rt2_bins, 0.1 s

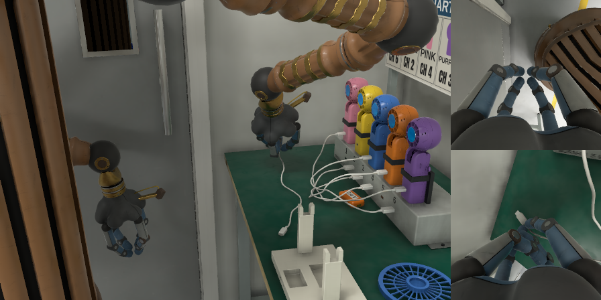R 664 207 867, 46 35 -81, -65 -48 -58, 0, tips 0 35 115, 10 1 178, -1 -7 140, -9 1 178. L 205 281 671, 16 0 -99, 34 -94 6, 16, tips 0 18 179, 18 0 178, 0 -18 179, -17 0 178. Base. Camera -193 -755 1386, 52 76 -38, 81 -58 -4

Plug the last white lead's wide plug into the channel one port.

0 128 124 134 128 128 114 255 128 128 128 128 128 128 128 128 128 128 128 128 128 128 128 128 128 128 234 128 128 128 128 128 128 128 128 128 128 128 128 128 128 128
